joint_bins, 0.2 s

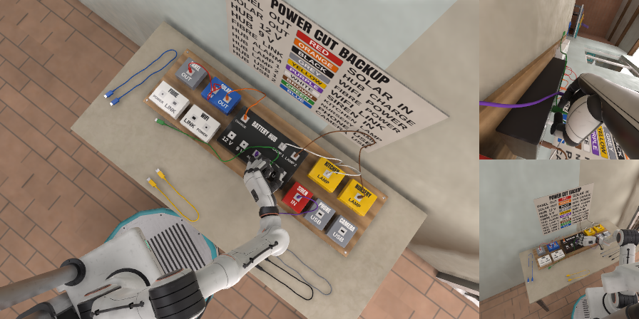R joints 9 41 106 -63 -81 -16, 717 141 96, 82 41 -39, -42 90 6, 0, tips 24 51 154, 26 81 156, 9 62 93, -14 58 83, -30 58 75. Torso joints 487. Base. Camera 529 49 1277, 7 13 -99, 86 -51 0

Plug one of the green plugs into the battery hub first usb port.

128 130 127 129 128 126 0 128 128 128 128 128 128 128 128 127 128 128 127 128 128 127 128 128 128 128
